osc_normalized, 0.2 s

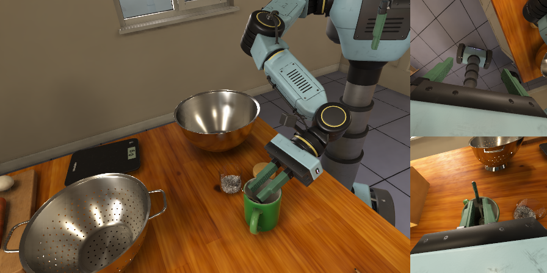R 673 -239 100, 70 -56 -44, -63 -78 1, 19. L 360 9 308, 0 0 -100, 0 -100 0, 110. Camera 1035 -167 511, -73 -36 -58, -37 92 -11

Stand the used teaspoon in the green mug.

[-0.024, 0.019, 0.034, 0.000, 0.000, 0.000, 0.49, 0.000, 0.000, 0.000, 0.000, 0.000, 0.000, -1.00]
